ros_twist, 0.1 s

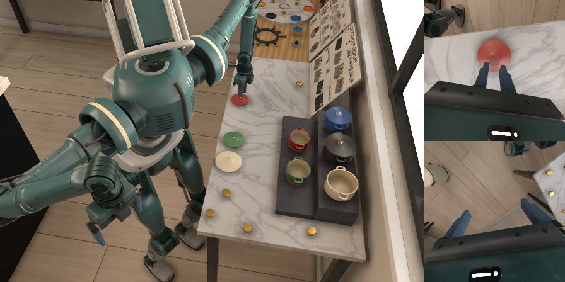R 275 -381 379, 0 0 -100, 0 100 0, 110. L 22 529 56, 0 0 -100, -15 99 0, 24. Base. Camera 737 -598 1216, -41 52 -75, 78 63 1

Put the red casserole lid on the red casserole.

right_twist: {linear: {x: 0.000, y: 0.000, z: 0.000}, angular: {x: 0.00, y: 0.00, z: 0.00}}
right_gripper: {position: 0.110}
left_twist: {linear: {x: -0.012, y: -0.005, z: -0.021}, angular: {x: 0.00, y: 0.00, z: 0.00}}
left_gripper: {position: 0.024}
cmd_vel: {linear: {x: 0.000, y: 0.000}, angular: {z: 0.00}}
